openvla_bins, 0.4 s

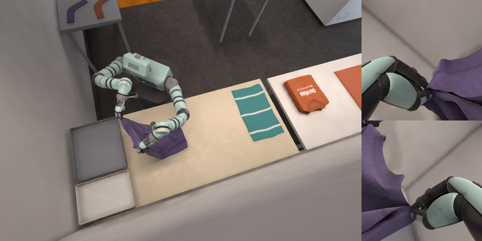R -379 -25 1091, -16 65 74, -31 68 -66, 0, tips 16 37 103, 19 48 106, 5 42 103. L -231 172 1023, -32 54 78, 71 -42 57, 0, tips 13 -36 102, 17 -49 105, 3 -48 105. Base. Camera 1430, 3 -34 -94

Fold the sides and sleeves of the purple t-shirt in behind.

128 127 128 128 128 128 0 128 128 128 128 128 128 128 128 128 128 128 128 128 128 128 0 128 128 128 128 128 128 128 128 128 128 128 128
